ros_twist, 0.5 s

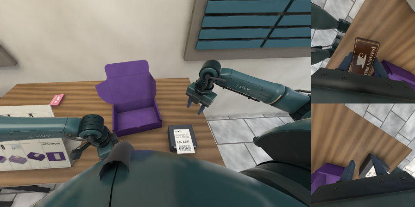R 394 -289 931, 1 0 -100, -86 -51 0, 50. L 316 121 855, 0 0 -100, 97 23 0, 57. Base. Head -14 49. Camera 105 -19 1364, 64 -16 -75, -25 -97 0

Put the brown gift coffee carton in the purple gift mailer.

right_twist: {linear: {x: 0.000, y: 0.000, z: 0.000}, angular: {x: 0.00, y: 0.00, z: 0.00}}
right_gripper: {position: 0.050}
left_twist: {linear: {x: 0.100, y: -0.114, z: 0.061}, angular: {x: 0.00, y: 0.00, z: 0.82}}
left_gripper: {position: 0.047}
cmd_vel: {linear: {x: 0.000, y: 0.000}, angular: {z: 0.000}}
head: {pan: 0.00, tilt: 0.00}
